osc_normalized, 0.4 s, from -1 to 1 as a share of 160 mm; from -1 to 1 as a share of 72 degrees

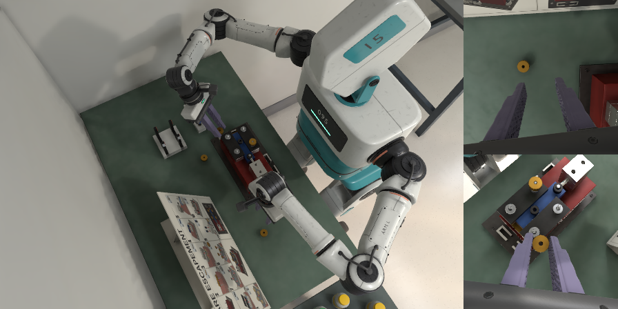R 384 -204 984, -28 36 -89, 79 61 0, 25. L 388 110 929, 0 0 -100, 10 -100 0, 45. Base. Camera 632 372 2118, -19 -38 -91, -88 48 -1

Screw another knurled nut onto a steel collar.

[-0.121, 0.053, -0.021, -0.002, 0.000, 0.033, 0.99, 0.073, 0.183, -0.228, 0.001, -0.002, 0.162, 0.30, 0.000, 0.000, 0.000]
